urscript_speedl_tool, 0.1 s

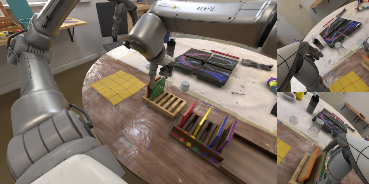R 86 307 429, 0 100 0, 71 0 70, 58, tips 10 1 134, 17 103 137, 7 48 68, -11 46 60. L -45 149 551, 0 100 0, -74 0 -67, 104, tips 9 10 133, 25 -112 135, 7 -113 135, -11 -113 131. Base. Head 48 40. Camera 412, 0 65 76, 100 0 0

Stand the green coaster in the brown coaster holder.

speedl(in_tool([-0.007, -0.003, -0.070, 0.00, 0.00, 0.00]), a=5) # right
rq_move(150) # right
set_thumb([0.000, 0.000, 0.000]) # right
set_index([0.000, 0.000, 0.000]) # right
set_middle([0.000, 0.000, 0.000]) # right
set_ring([0.000, 0.000, 0.000]) # right
speedl(in_tool([0.000, 0.000, 0.000, 0.00, 0.00, 0.00]), a=5) # left
rq_move(0) # left
set_thumb([0.000, 0.000, 0.000]) # left
set_index([0.000, 0.000, 0.000]) # left
set_middle([0.000, 0.000, 0.000]) # left
set_ring([0.000, 0.000, 0.000]) # left
set_base([0.000, 0.000, 0.00])
set_head([0.00, 0.00])
